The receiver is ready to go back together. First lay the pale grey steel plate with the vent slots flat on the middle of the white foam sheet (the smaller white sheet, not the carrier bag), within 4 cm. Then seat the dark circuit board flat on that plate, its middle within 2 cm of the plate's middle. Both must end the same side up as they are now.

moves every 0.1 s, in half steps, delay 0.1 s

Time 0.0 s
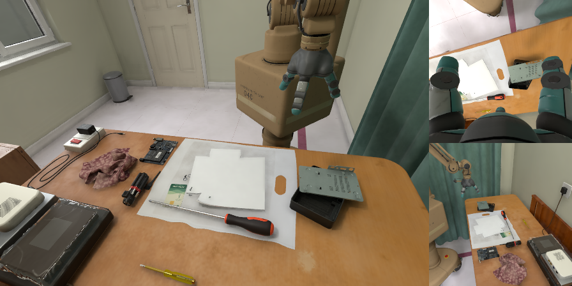C539 R553568380500600500548500412133t500420620i570540620m430540620e562449458

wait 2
R501500498
R499500496
R499500491
R498500489500502500500
R499500485500504500500
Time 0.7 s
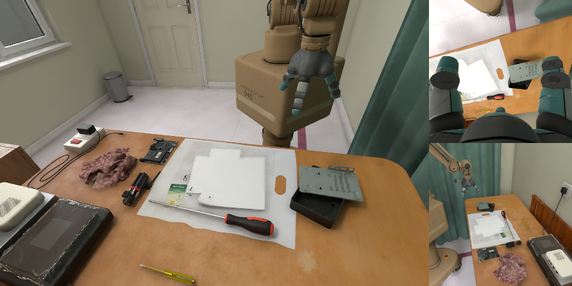C539 R553568379500600500548500412133t500420620i570540620m430540620e562449457

R499502480500508500500
R499502478500512500500
R501502475500518500500
R504504472500522500500
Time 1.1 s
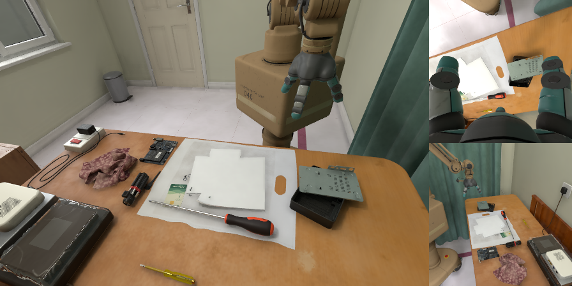C539 R553569375500600500543500410133t500420620i570540620m430540620e561450454

R505504470500528500500
R505504470500534500500
R506506470498536499500
R508508471498538499500
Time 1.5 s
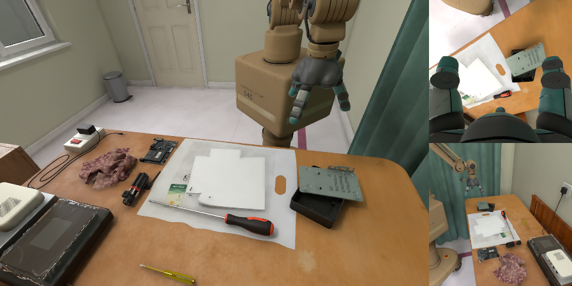C539 R553570369500600501523501403133t500420620i570540620m430540620e561453449

R508510471500538500500
R511510470500538500500
R512512472500538500500
R511512474500538500500
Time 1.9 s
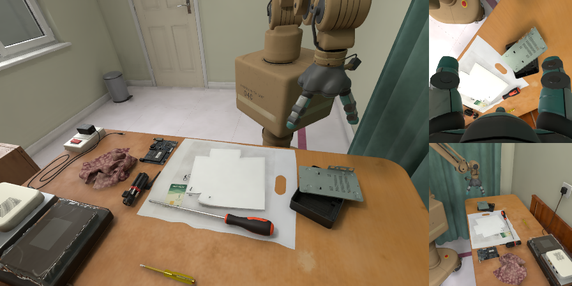C539 R555572362500600500495500400133t500420620i570540620m430540620e562456444

R511512474500538500500
R513514475498538499500
R515514478498538499500
R515514478500538500500
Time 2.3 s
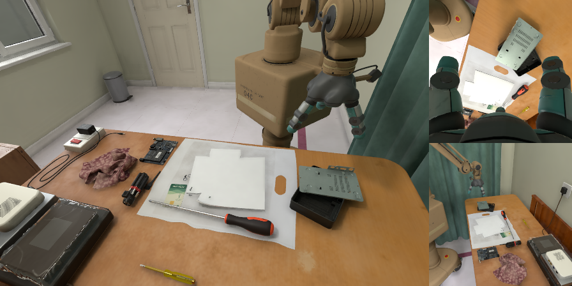C539 R558575356500600500466500406133t500420620i570540620m430540620e562459439

R515514476500536500500
R516516478500536500500
R516518480500538500500
R513520481500538500500
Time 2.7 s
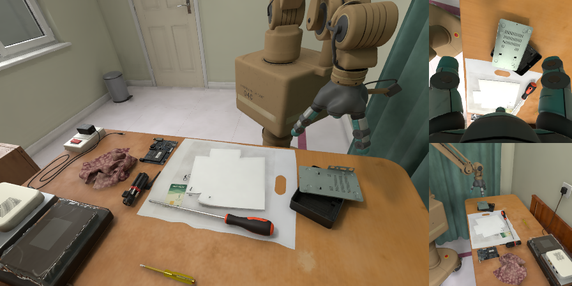C539 R561578351500600500441500419133t500420620i570540620m430540620e564462434

R513520481500538500500
R515520482500538500500
R514520484498538499500
R514522484498538499500
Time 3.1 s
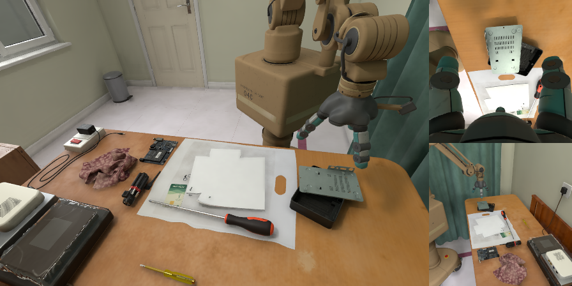C539 R564583347500600501421500439133t500420620i570540620m430540620e565466429

R516524485500538500500
R516524486500538500500
R515524488500536500500
R513524492500536500500
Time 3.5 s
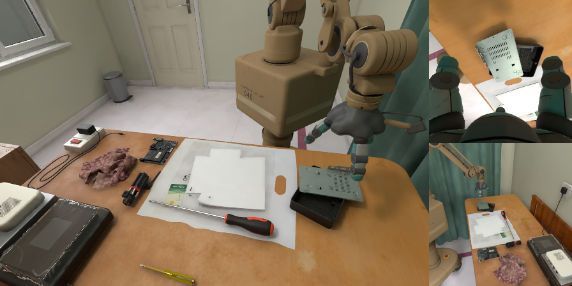C539 R568588344500600500407500464133t500420620i570540620m430540620e566470424

R511526493500538500500
R510528495500538500500
R510526495500538500500
R508524496500538500500
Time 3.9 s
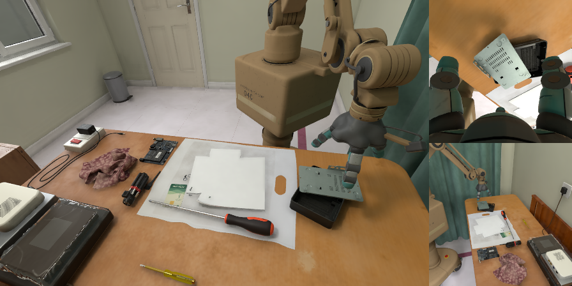C539 R570594342500600500400500492133t500420620i570540620m430540620e568474421

R506522500500534500500
R506518502500528500500
R504514501500524500500
R504512501500520500500
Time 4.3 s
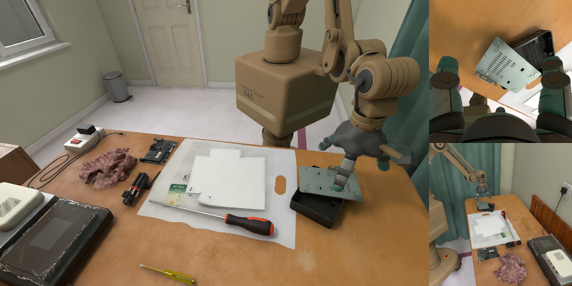C539 R572599342500600500402500517133t500420620i570540620m430540620e568478418

R502510501498514499500
R502506501498508499500
R499502502500504500500
hold
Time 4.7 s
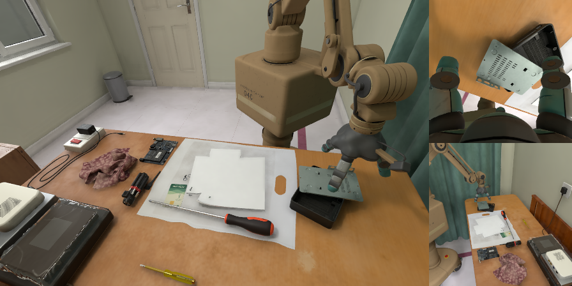C539 R572601342500600500404500528133t500420620i570540620m430540620e569479417

R500498500
hold
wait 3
R500502500
R500506500
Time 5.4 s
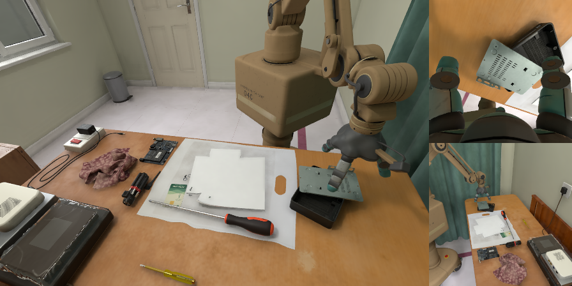C539 R572601342500600500404500529133t500420620i570540620m430540620e569479417

R500508500
R499508502
R499510502
R500510500
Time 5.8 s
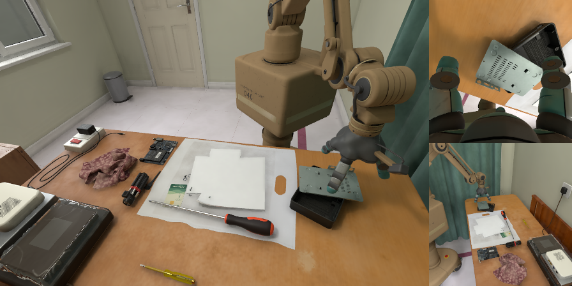C539 R572602342500600500404500529133t500420620i570540620m430540620e569480416

R500510500
R498510499
R498510499
R498510499
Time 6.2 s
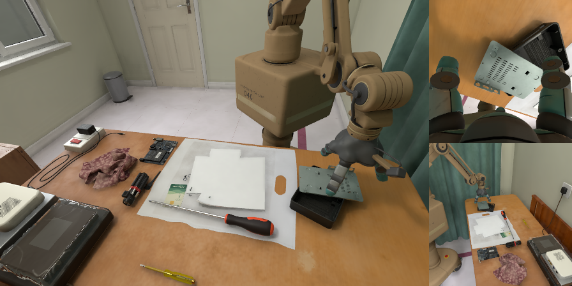C539 R572605342500600500404500529133t500420620i570540620m430540620e569482415

R499510502
R499510502
R499510502
R499510502
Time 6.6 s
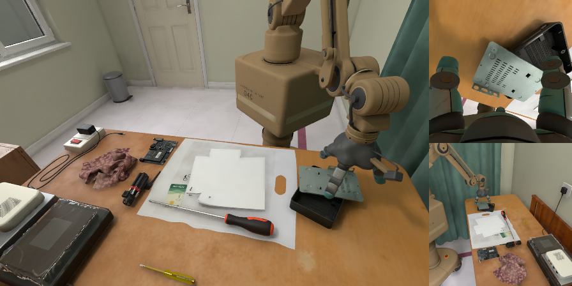C539 R572607342500600500404500529133t500420620i570540620m430540620e569483414

R500512500
R500512500
R500512500
R500510500
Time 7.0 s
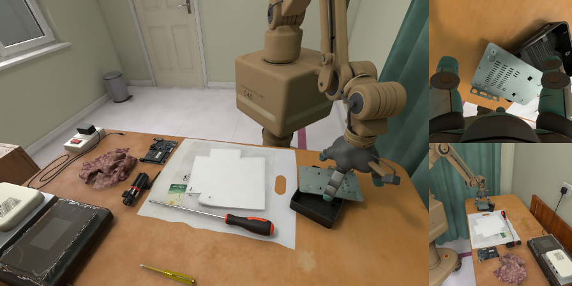C539 R572610342500600500404500529133t500420620i570540620m430540620e569485413

R500510500
R500512500
R500510500
R500508500
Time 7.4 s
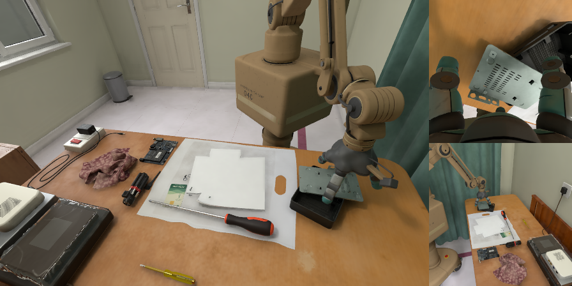C539 R572613342500600500404500529133t500420620i570540620m430540620e569487411

hold
R499502502
hold
hold
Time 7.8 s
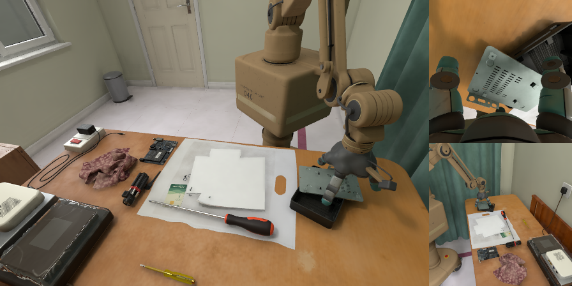C539 R572614342500600500404500529133t500420620i570540620m430540620e569488411

Rt500501500
Rt500504500i496498500m504498500
Rt500505500
Rt500505500i496498500m504498500
Ri497498499m503498499
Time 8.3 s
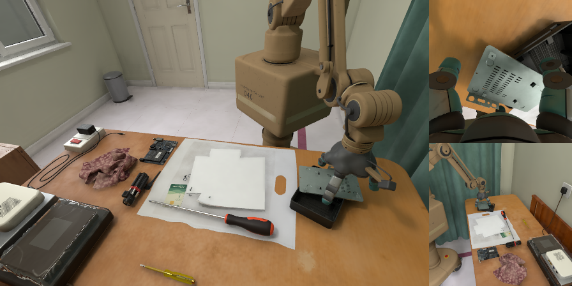C539 R572614342500600500404500529131t500424620i566538620m434538620e569488411

Rt500502501i497498501m503498501
Rt500499500i501500500m499500500
Rt500501500i499500500m501500500
Rt500505501i494496502m506496502
Rt500510502i487493503m513493503
Rt500499499i502501499m498501499
Ri504503498m496502498
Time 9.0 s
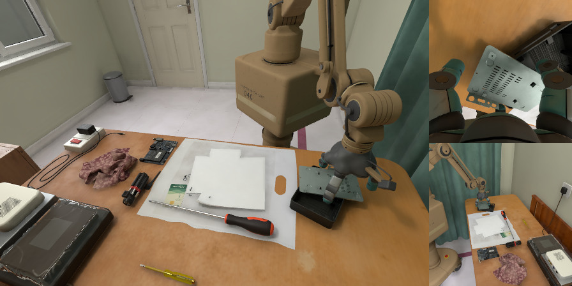C539 R572614342500600500404500529117t500430621i560534622m440534622e569488411

Rt500495498i506504497m494503497
Ri503502498
Ri501501499m499501499
hold
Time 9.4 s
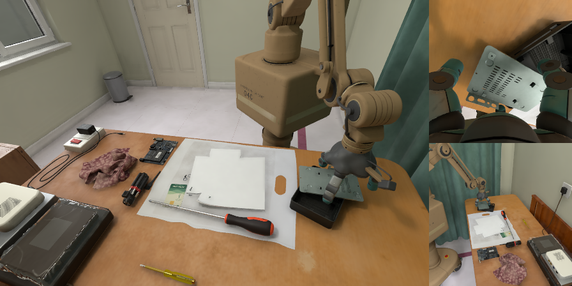C539 R572614342500600500404500529125t500427619i563537619m437537619e569488411

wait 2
R500500500
R500502500
R499504502
R499506502
hold
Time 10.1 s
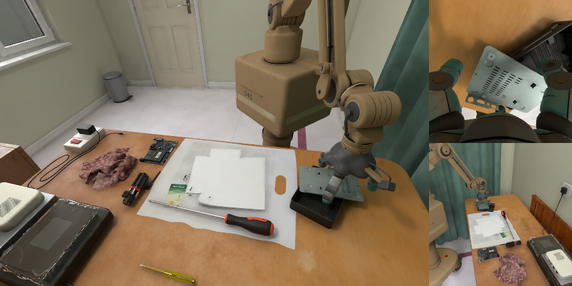C539 R572615342500600500404500529125t500427619i564537619m437537619e569488411

R500504500
hold
hold
hold
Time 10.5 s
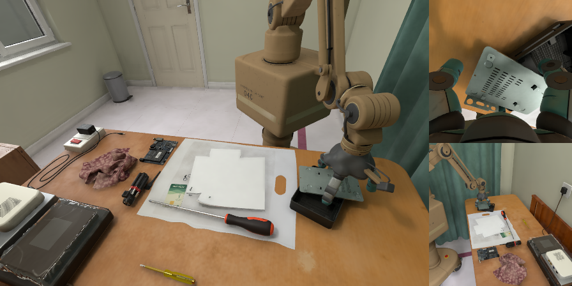C539 R572615342500600500404500529125t500427619i564537619m437537619e569489410

Rt500503500i497498500m503498500
Rt500505500i495497500m505497500
Rt500505500m505497500
Rt500505500i495497500m501500500
Rt500505500i495497500
Rt500505500i499500500
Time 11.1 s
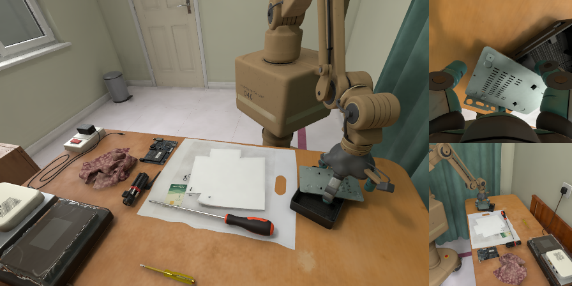C539 R572615342500600500404500529115t500433619i559534619m440535619e569489410

Rt500505500
Rt500505500
Rt500505500
Rt500505500
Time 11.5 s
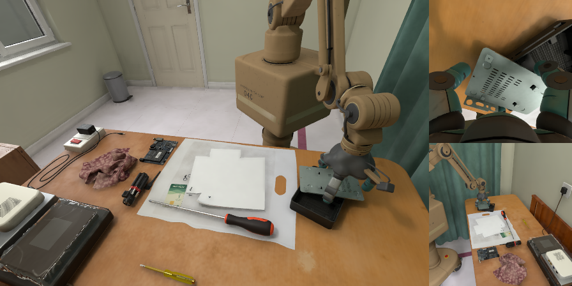C539 R572615342500600500404500529112t500439619i558534619m439535619e569489410

Rt500505500
Rt500505500
Rt500501500i498499501m503498501
Rt500504500i491495501m509495502
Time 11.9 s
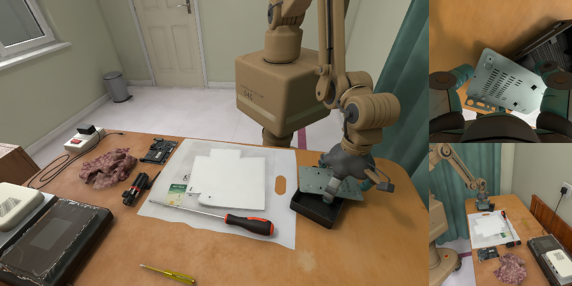C539 R572615342500600500404500529109t500444619i559534619m439535619e569489410

Rt500507499i486492501m515492502
Rt500510499i483491500m517491501
Rm516491501
hold
Rm516491501
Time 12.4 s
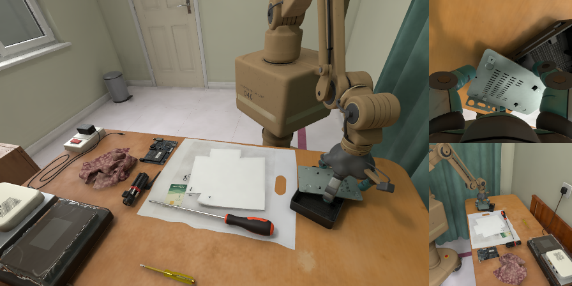C539 R572616342500600500404500529103t500447619i556533619m441534620e569489410

hold
Rm516492501
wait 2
R498496499i484492500m516492501
R498494499i484492500m516492501
R499490502i484493500m516493501
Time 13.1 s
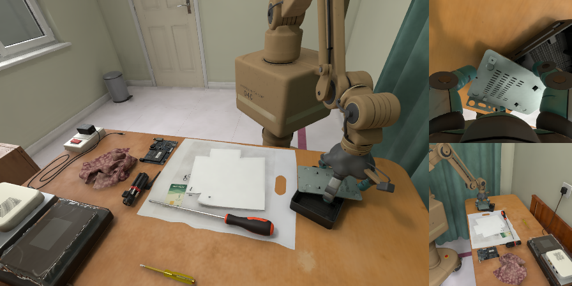C539 R572615342500600500404500529103t500447619i556532619m441534620e569489410

R501484503t500506500i484493501m516493502
R502480501i484493500m517493501
R500478500i483493500m517493501
R500476500i483493500m517493501
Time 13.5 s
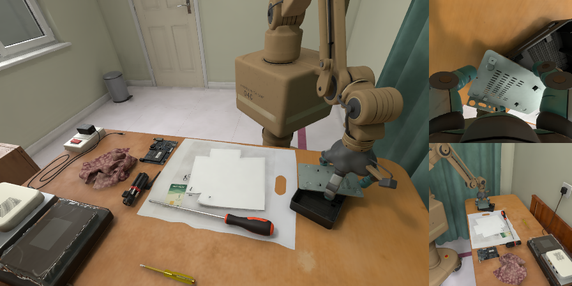C539 R572612342500600500404500529102t500448620i556532619m441534620e569487412

R499476502i484494500m517493501
R499480502i484494500m517494501
R500484500i484494500m517494501
R500488500i483494500m517494501
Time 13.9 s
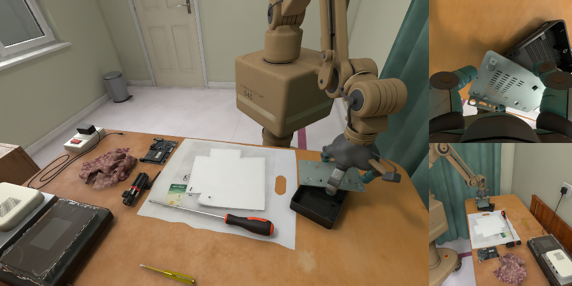C539 R572608342500600500404500529101t500448620i556532619m441534620e568484414

Ri483494500m517494501
R499496502i483495500m517494501
Ri483495500m517494501
Ri483495500m517495501
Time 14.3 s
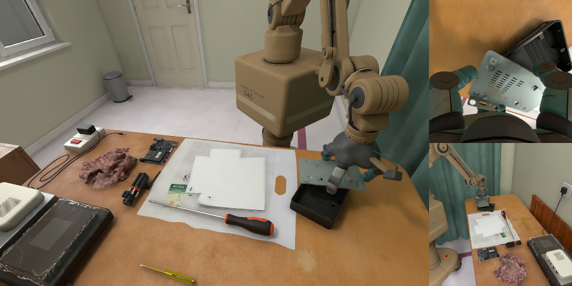C539 R572607342500600500404500529101t500448620i556532619m441534620e568483414

Ri483495500m517495501
Rt500504499i483495500m517495501
Ri483495500m517495501
R496498501i483495500m518495501
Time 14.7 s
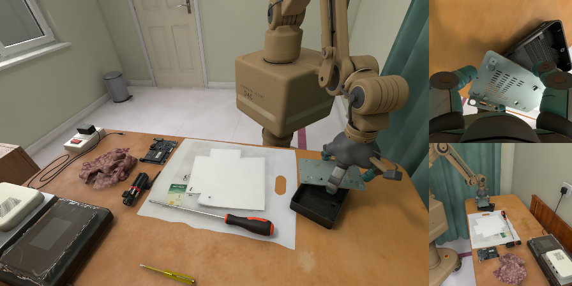C539 R572607342500600500404500529101t500448619i556532619m441534620e568483414

R489496502i482495501m518495501
R483496505i482495500m518495501
R476496506t500504500i482495500m517495501
R472496507i482495500m517495501
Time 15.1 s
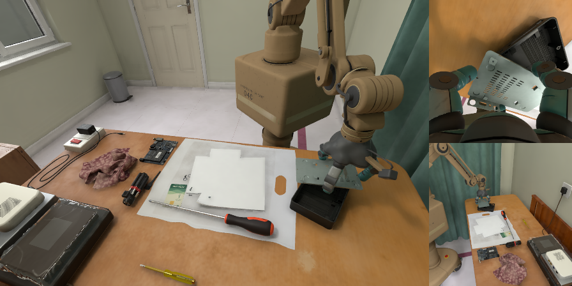C539 R569606343500600500404500529101t500448619i556532620m441534620e567482415

R465494509500498500500i482495500m517495501
R460492511i482496500m517495501
R455492513i482496500m517495501
R448494513i482496500m517496501
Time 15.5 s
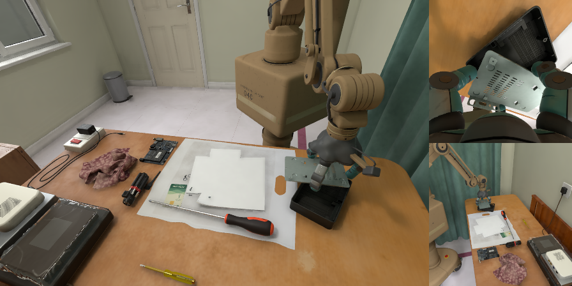C539 R561605344501600500404501528102t500448619i556532620m441534620e564481416

R443496516501498503500i482496500m518496501
R438496518i482496500m518496501
R438494518500498500500t500503500i482496500m518496501
R436494517i482496500m518496501
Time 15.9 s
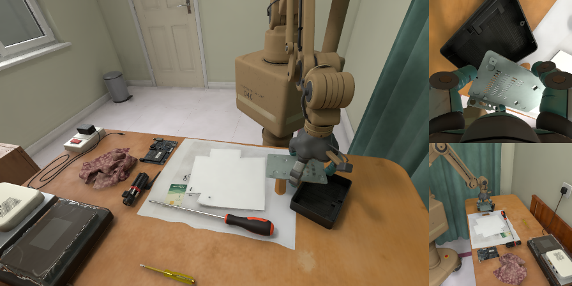C539 R549604348500600500404500527102t500448619i556532620m441534620e558479417

R436494519i482496500m518496501
R436496519i482496500m518496501
R433498520499498502500i482496500m518496501
R433500520i482496500m518496501
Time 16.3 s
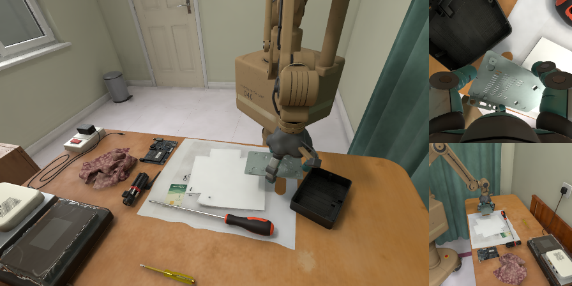C539 R535604352500600500404501526102t500448620i556532620m441534620e550478419

R434502519i481496500m518496501
R436504519502498501500i481496500m518496501
R435506521i482496500m518496501
R437508520500498500500i482497500m518496501
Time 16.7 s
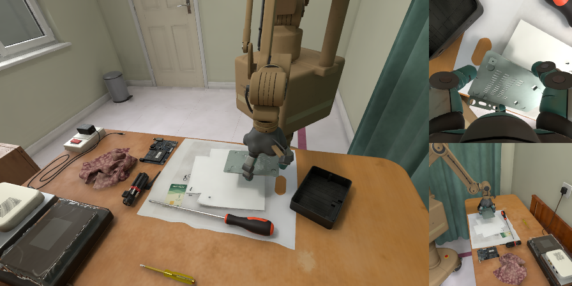C539 R520605356500600500403500525102t500448620i555532620m441534620e543478421

R442510519i482497500m518496501
R449514518i481497500m518496501
R459520513i481497500m519496501
R467524509i481497500m519496501
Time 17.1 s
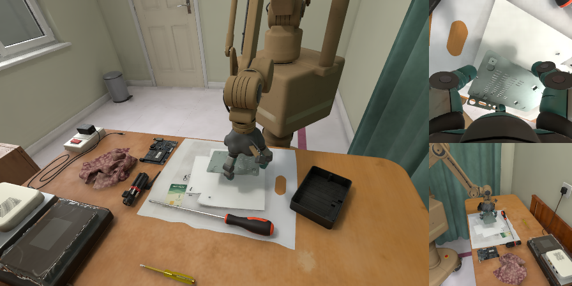C539 R508608360501600500403501524102t500448620i555532620m441534620e536480422

R476528506499498502500i481497500m518496501
R485528505i481497500m518497501
R492522504i482497500m518497501
R497518503i482497500m518497501
